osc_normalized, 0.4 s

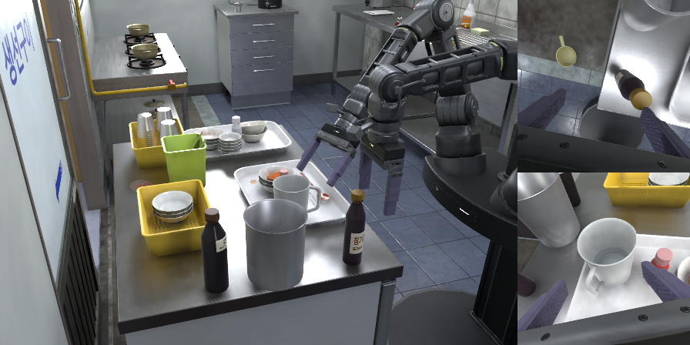R 581 -85 138, 65 28 -70, 40 -92 0, 110. L 549 198 217, 0 0 -100, 0 -100 0, 110. Camera 1056 1050 777, -23 -86 -46, -96 27 -1

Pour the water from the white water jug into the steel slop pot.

[0.094, 0.075, -0.112, 0.103, -0.269, -0.249, -1.00, 0.001, 0.003, 0.001, 0.000, 0.000, 0.000, -1.00]
